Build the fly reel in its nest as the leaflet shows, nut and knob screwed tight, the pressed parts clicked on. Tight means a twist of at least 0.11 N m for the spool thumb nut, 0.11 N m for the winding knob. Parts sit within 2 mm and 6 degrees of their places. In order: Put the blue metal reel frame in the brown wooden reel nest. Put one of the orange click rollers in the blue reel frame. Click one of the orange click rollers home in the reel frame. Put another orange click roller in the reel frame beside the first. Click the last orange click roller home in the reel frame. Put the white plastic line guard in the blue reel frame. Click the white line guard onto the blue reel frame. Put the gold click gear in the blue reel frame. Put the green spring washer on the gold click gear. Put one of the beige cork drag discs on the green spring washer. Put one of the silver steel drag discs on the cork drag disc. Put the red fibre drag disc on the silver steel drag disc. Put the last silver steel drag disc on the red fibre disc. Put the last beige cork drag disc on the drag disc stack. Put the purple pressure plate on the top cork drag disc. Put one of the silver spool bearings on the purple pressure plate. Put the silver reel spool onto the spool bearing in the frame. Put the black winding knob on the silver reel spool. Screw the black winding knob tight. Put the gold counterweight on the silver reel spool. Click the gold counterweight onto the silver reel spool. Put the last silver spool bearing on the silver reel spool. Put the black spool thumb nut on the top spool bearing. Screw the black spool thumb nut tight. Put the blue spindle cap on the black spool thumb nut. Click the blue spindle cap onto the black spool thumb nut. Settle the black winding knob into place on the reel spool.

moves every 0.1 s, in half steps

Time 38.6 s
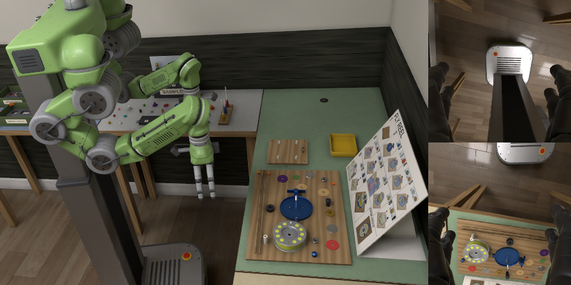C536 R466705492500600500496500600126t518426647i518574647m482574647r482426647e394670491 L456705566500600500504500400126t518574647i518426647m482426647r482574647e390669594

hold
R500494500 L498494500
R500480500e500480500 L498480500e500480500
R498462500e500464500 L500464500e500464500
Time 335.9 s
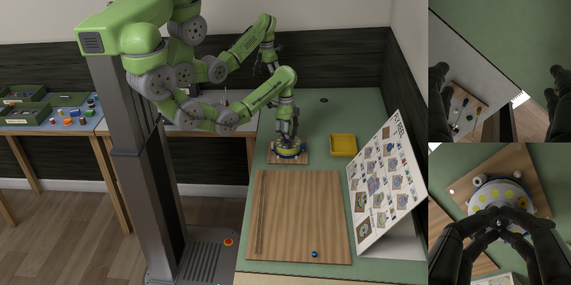C536 R542737585501599489554509584000t518493647i518507647m482506647r482492647e480686546 L532713668500600500554500416126t518574647i518426647m482426647r482574647e474675624

R497498499500390513500t500505498i500493497m500492497r500506498
R497500499499390511500
R497500499499392511500r500506498
R497498499499390511500
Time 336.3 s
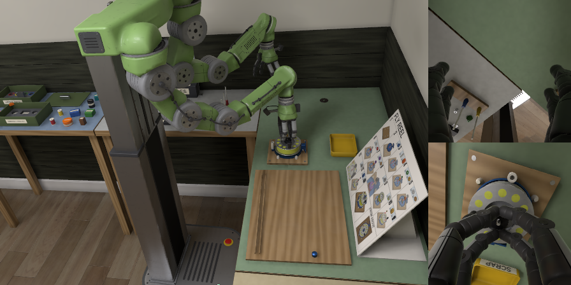C536 R542737585501599489478511597000t518494647i518506647m482505647r482492647e480684546 L533713668500600500554500416126t518574647i518426647m482426647r482574647e474675624

R497498499500390513500
R497498499498390513500
R499498498499390511500
R497498499499390511500t500504498m500494497
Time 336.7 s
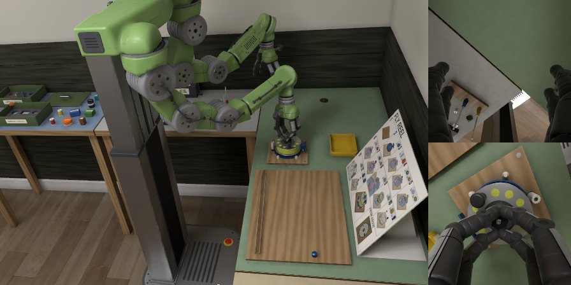C536 R542737585500599489414506551000t518494647i518507647m482505647r482493647e480682546 L532713668500600500554500416126t518574647i518426647m482426647r482574647e474675624

R497498499499390511500i500494497
R497498499499390511500t500503498m500495497
R497498499500392513500r500505497
R497500499500392513500i500495498r500505498
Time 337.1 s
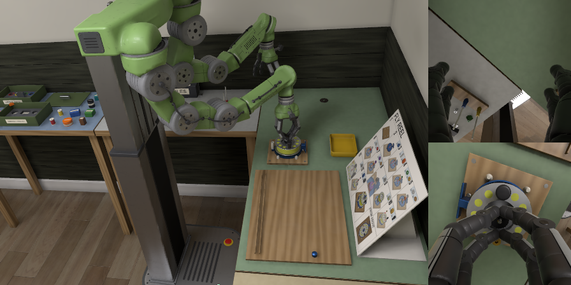C536 R542737585500599489403498475000t518494646i518506646m482505647r482493646e480680546 L532713668500600500554500416126t518574647i518426647m482426647r482574647e474675624

R499500498500390513500
R497500497499390511500r500504498
R497498497499390511500
R497498499500390513500
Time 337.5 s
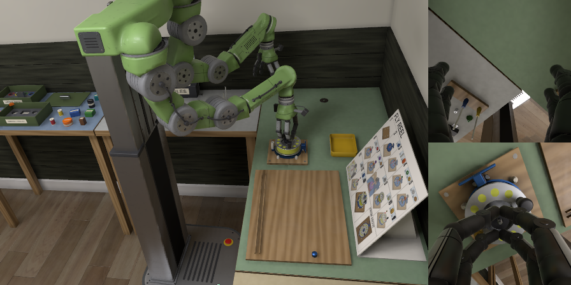C536 R542737585500599489442491419000t518494646i518507647m482505647r482493646e480678546 L533713668500600500554500416126t518574647i518426647m482426647r482574647e474675624

R497498499500390513500m500495498
R497498499502390512500
R497500499501398510500
R499506496500436506500t500503499
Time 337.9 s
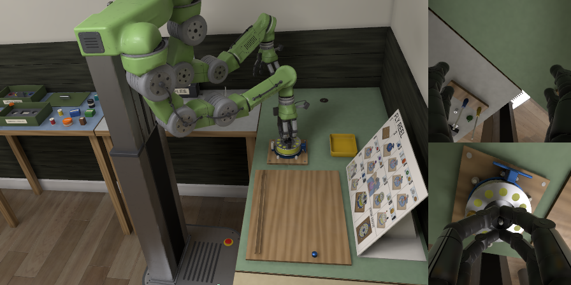C536 R542737585500599489527489404000t518494646i518507647m482505646r482492646e480675546 L533713668500600500554500416126t518574647i518426647m482426647r482574647e474675624

R497514497501482502500m500496498r500504498
R497510499501538496500i500496498
R497508497499582492500t500511494i500484491m500484491r500516492
R497508497501604489500t500520488i500472482m500472482r500528483
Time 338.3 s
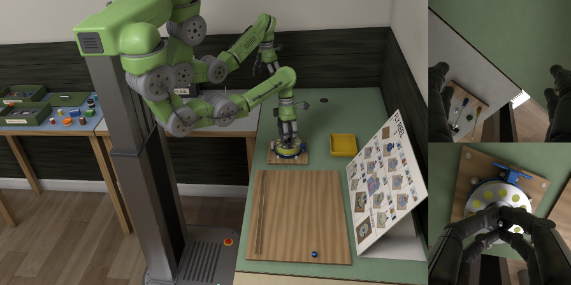C536 R542738585501599489510489401000t518494646i518506646m482505646r482493646e480676546 L532713668500600500554500416126t518574647i518426647m482426647r482574647e474675624

R497508499501608489500t500524485i500467478m500467478r500532479
R497506499500606487500t500523486
R497506499500608487500r500531480
R497508499500608487500
